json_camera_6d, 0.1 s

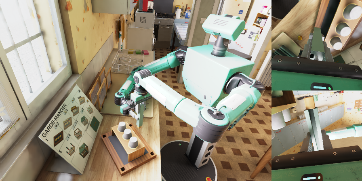R 22 151 969, 61 46 -65, 79 -31 52, 25. L 26 108 938, -5 83 56, -80 31 -52, 26. Base. Camera 837, 4 -83 -56
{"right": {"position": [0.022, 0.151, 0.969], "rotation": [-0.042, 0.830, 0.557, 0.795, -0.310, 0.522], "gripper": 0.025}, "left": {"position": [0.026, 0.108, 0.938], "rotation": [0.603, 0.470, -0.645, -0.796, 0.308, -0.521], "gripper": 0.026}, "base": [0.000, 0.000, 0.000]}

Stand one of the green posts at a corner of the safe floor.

{"right": {"position": [0.023, 0.151, 0.969], "rotation": [-0.042, 0.830, 0.557, 0.795, -0.310, 0.521], "gripper": 0.044}, "left": {"position": [0.026, 0.108, 0.938], "rotation": [0.603, 0.471, -0.644, -0.796, 0.307, -0.522], "gripper": 0.000}, "base": [0.000, 0.000, 0.000]}
